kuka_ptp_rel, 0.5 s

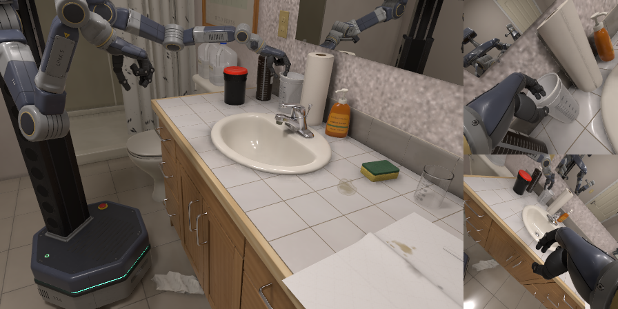R joints 23 48 -19 110 61 -115 -20, 441 -129 1061, 4 8 -100, 50 86 9, 30, tips 15 24 124, 24 69 125, 6 70 125, -10 40 66, -22 39 59. L joints 45 71 -57 40 40 -40 15, 730 519 965, 29 12 -95, -88 -35 -31, 24, tips 15 -28 124, 23 -66 126, 6 -66 125, -10 -41 62, -22 -40 56. Torso joints 580. Camera 967 -859 1324, -27 83 -49, 94 33 3

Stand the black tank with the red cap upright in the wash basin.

R: PTP_REL {A1 0.02, A2 -0.01, A3 0.02, A4 0.05, A5 0.02, A6 -0.03, A7 0.01}
R: GRIP(30.1)
L: PTP_REL {A1 1.43, A2 1.02, A3 0.58, A4 3.86, A5 -0.46, A6 -3.71, A7 1.01}
L: GRIP(24.3)
L: SET_ring({ring_x 0.1, ring_y 0.5, ring_z 3.1})
L: SET_little({little_x 0.0, little_y 0.4, little_z 3.6})
